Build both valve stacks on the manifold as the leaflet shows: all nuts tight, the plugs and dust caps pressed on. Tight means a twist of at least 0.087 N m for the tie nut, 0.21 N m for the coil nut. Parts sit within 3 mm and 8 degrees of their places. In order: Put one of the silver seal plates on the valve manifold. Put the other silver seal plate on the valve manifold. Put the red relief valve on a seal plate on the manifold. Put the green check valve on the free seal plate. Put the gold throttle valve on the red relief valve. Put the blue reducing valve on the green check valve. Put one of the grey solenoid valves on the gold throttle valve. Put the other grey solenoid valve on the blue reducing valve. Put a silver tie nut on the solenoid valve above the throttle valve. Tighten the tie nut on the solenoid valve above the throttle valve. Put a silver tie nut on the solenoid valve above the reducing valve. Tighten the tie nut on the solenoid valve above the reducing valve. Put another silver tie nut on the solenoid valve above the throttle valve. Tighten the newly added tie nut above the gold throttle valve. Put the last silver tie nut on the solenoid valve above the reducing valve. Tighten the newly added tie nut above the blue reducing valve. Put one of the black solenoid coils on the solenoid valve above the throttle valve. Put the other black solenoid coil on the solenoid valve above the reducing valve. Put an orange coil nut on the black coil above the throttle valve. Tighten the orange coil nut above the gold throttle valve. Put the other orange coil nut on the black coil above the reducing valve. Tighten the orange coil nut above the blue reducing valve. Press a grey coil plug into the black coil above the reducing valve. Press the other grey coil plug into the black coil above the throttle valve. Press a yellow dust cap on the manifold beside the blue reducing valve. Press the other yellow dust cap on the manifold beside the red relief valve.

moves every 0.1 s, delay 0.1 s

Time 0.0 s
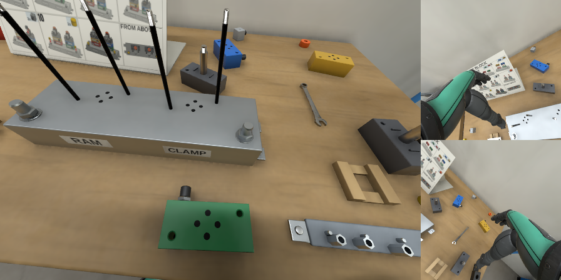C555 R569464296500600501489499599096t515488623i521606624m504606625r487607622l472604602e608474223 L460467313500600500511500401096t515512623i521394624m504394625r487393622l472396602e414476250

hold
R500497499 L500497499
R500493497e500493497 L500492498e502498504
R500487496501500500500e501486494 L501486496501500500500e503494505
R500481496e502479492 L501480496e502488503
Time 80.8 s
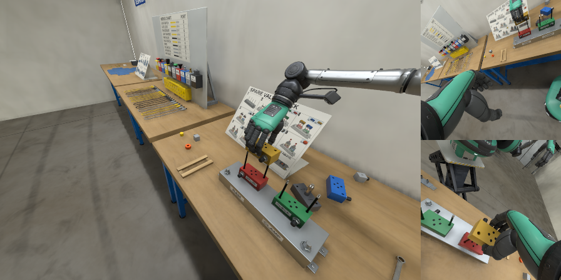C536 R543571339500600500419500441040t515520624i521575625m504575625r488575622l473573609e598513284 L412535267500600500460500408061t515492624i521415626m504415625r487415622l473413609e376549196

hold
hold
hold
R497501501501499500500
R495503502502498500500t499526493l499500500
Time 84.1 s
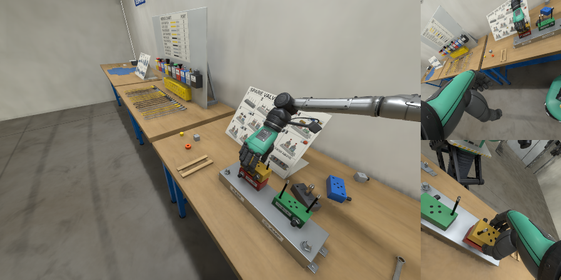C536 R541593339500600501420501440041t515519624i521575625m504575625r488575621l473573609e597521287 L412535267500600500460500408061t515492624i521415626m504415625r487415622l473413609e376549196

hold
Rl501499500
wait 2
R500499499t500514497i499493499m500496499r500498500
Rt499500500i500499500m500499500r500499500l499500500
Rt500499500i500501500m500501500r500501500l500501500
Rt500499500i500502500m500502500r500502500l500502500
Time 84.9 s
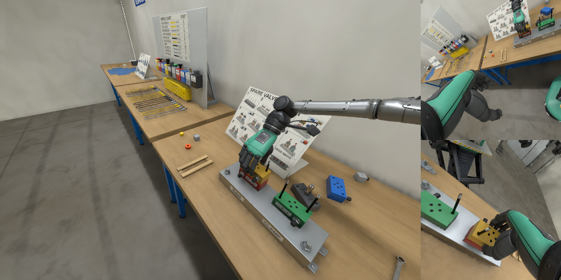C536 R541594339500600502420501440044t515517625i521576625m504576625r487575622l473574609e597521287 L412535267500600500460500408061t515492624i521415626m504415625r487415622l473413609e376549196

Rt500499500i500503500m500503500r500503500l500503500
Rt500498500i500503500m500503500r500503500l500504500
Rt500491500i500508500m500508500r500508500l500510500
Rr500508500l500511500
Rt500494500
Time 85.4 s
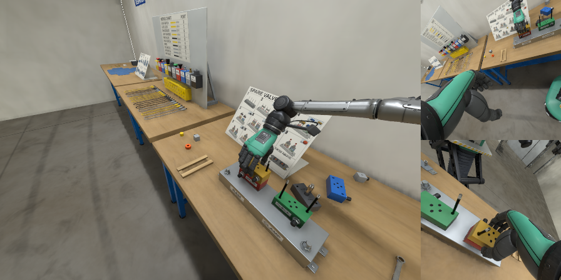C536 R541594339500600501420501440058t515510625i521583625m504583625r487583622l473584609e597521287 L412535267500600500460500408061t515492624i521415626m504415625r487415622l473413609e376549196

Rt500499500
hold
hold
R500488500
R500474500
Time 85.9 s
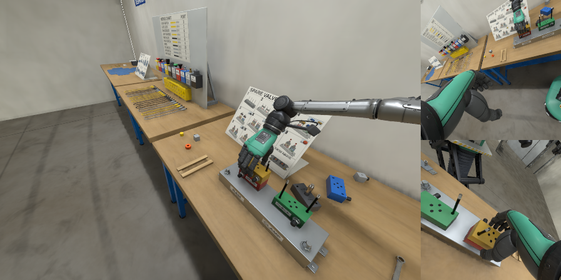C536 R541593339500600501420501440061t515509625i521585625m504585625r487585622l473587609e597521287 L412535267500600500460500408061t515492624i521415626m504415625r487415622l473413609e376549196

R500457501
R500446500
R500439500
R500438500
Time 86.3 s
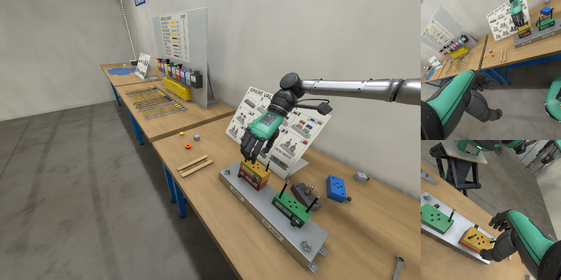C536 R541572339500600502420501440061t515509625i521585625m504585625r487585622l473587609e598514284 L412535267500600500460500408061t515492624i521415626m504415625r487415622l473413609e376549196

R500443501
R499451501
R499465501e496494499
R500478500
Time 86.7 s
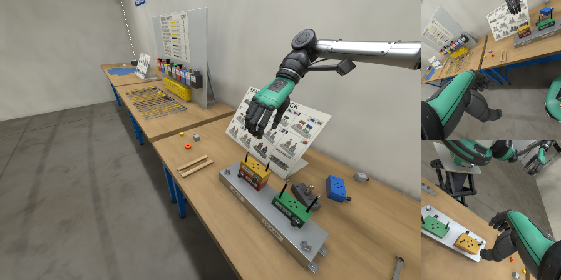C536 R541551339500600502420501440061t515509625i521585625m504585625r487585622l473587609e596508283 L412535268500600500460500408061t515492624i521415626m504415625r487415622l473413609e376549197

R501490500
hold
hold
hold
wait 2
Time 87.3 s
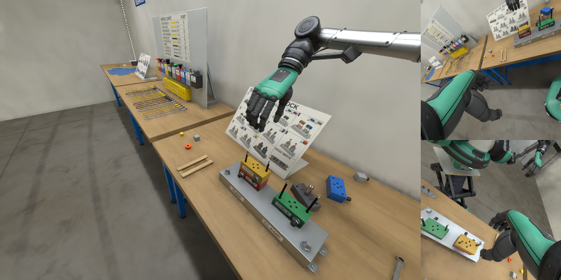C536 R541549339500600501420501440061t515509625i521585625m504585625r487585622l473587609e595508283 L412535268500600500460500408061t515492624i521415626m504415625r487415622l473413609e376549196

R500501500
hold
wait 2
R501499500500501500500
R505498501501502499500
